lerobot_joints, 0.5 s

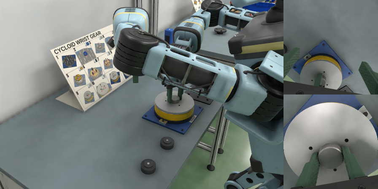R joints 118 9 -107 105 -87 73 -56, 389 19 81, 0 0 -100, -50 -86 0, 41. L joints 129 27 -103 89 -73 86 98, 522 123 216, 0 0 -100, 61 -79 0, 110. Torso joints 456. Base. Camera 12 855 688, 46 -70 -54, -84 -54 0
{"right_j1.pos": 117.9, "right_j2.pos": 9.3, "right_j3.pos": -106.9, "right_j4.pos": 104.7, "right_j5.pos": -86.8, "right_j6.pos": 73.0, "right_j7.pos": -56.0, "right_grip.pos": 37, "left_j1.pos": 129.2, "left_j2.pos": 26.5, "left_j3.pos": -103.0, "left_j4.pos": 89.1, "left_j5.pos": -73.3, "left_j6.pos": 86.0, "left_j7.pos": 97.9, "left_grip.pos": 100, "t1.pos": 455.7, "forward.pos": 0.0, "left.pos": 0.0, "turn_left.pos": 0.0}

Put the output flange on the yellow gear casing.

{"right_j1.pos": 117.6, "right_j2.pos": 9.2, "right_j3.pos": -107.1, "right_j4.pos": 104.6, "right_j5.pos": -87.0, "right_j6.pos": 72.9, "right_j7.pos": -56.2, "right_grip.pos": 28, "left_j1.pos": 129.3, "left_j2.pos": 26.5, "left_j3.pos": -103.0, "left_j4.pos": 89.1, "left_j5.pos": -73.3, "left_j6.pos": 86.0, "left_j7.pos": 97.9, "left_grip.pos": 100, "t1.pos": 455.8, "forward.pos": -0.2, "left.pos": -0.1, "turn_left.pos": 0.0}
